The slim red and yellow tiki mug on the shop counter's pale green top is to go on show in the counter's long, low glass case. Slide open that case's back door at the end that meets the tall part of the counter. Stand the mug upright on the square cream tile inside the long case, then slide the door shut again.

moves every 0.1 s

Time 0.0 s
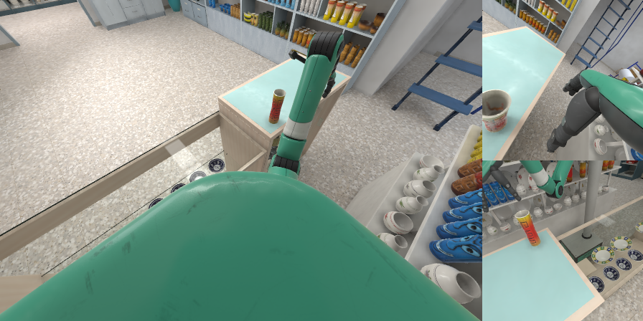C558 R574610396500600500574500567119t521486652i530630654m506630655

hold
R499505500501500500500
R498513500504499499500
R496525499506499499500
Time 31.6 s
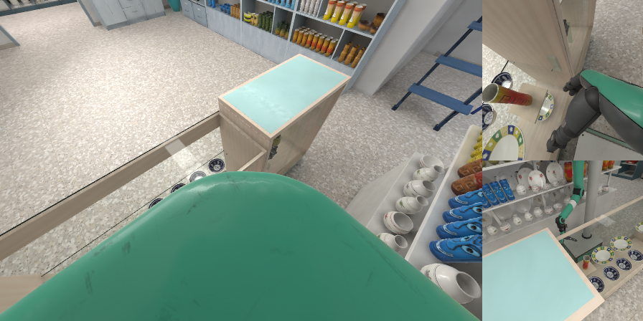C558 R510750339428569507555551566119t522486652i530630653m506630655

done
